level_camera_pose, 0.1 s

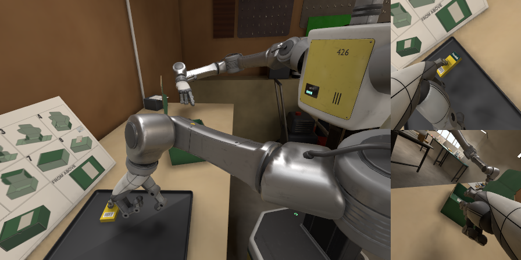R -51 321 947, 5 97 -24, 17 -24 -96, 0, tips 30 105 101, 29 155 105, 5 37 83, -10 34 77. L -140 386 347, 29 96 -3, 95 -29 -9, 66, tips 14 -19 122, 31 -156 103, 7 -47 80, -11 -44 71. Camera 1263, -2 43 90, 100 4 0
R487580487505597476517476404000t500500500i500500500m500500500r500500500 L465597337529596497595471491066t500500500i500500500m500500500r500500500

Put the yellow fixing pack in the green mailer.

Rm500500501 L466597336531595497595469492065i497503504
